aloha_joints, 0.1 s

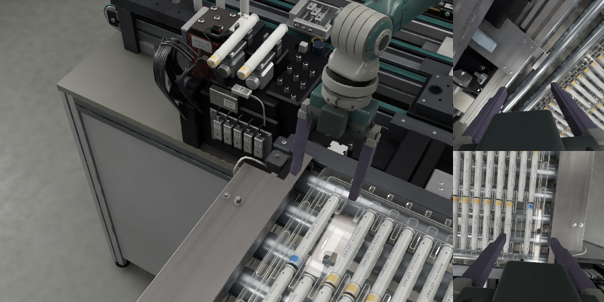R joints -3 55 -17 118 54 -77 -14, 274 -253 96, 17 17 -97, 71 -70 0, 80. L joints 47 61 -55 108 70 -92 41, 313 273 167, 0 0 -100, 0 -100 0, 80. Torso joints 801. Camera 515 259 793, -13 -65 -75, -97 23 -3
[0.820, 1.067, -0.960, 1.888, 1.229, -1.607, 0.707, 1.00, -0.050, 0.966, -0.297, 2.053, 0.938, -1.346, -0.238, 1.00, 0.801]

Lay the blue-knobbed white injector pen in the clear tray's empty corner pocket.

done
